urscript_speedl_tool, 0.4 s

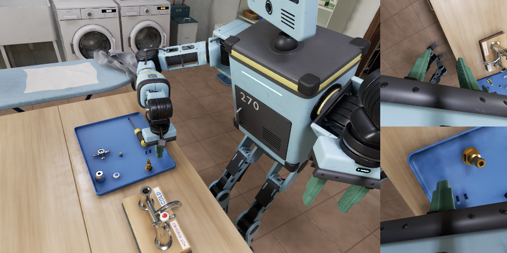R -58 672 656, 0 100 0, -91 0 -42, 0. L 269 350 253, 0 100 -1, -98 0 18, 50. Base. Camera 1563, 5 63 78, 100 -9 0

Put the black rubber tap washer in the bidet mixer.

speedl(in_tool([-0.030, -0.003, -0.027, 0.00, 0.00, -0.41]), a=5) # right
rq_move(232) # right
speedl(in_tool([0.000, 0.000, 0.000, 0.00, 0.00, 0.00]), a=5) # left
rq_move(139) # left
set_base([0.000, 0.000, 0.000])
